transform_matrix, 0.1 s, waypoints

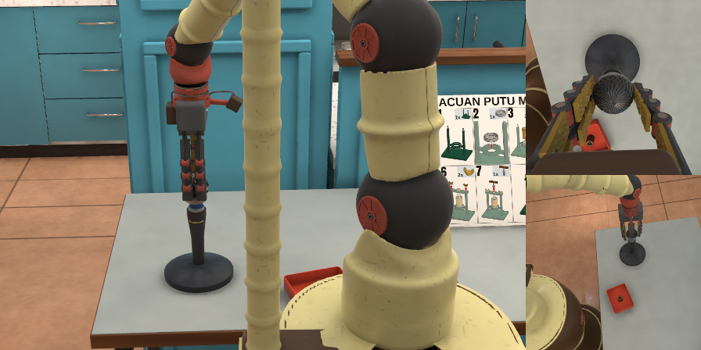R 474 320 204, 1 0 -100, 100 0 1, 50. Camera -925 199 855, 91 -1 -41, -1 -100 0
matrix: 0.001 1.000 0.008 0.474 1.000 -0.001 -0.001 0.320 -0.001 0.008 -1.000 0.204; gripper: 0.050

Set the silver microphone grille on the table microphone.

matrix: 0.001 1.000 0.006 0.474 1.000 -0.001 -0.003 0.321 -0.003 0.006 -1.000 0.199; gripper: 0.041
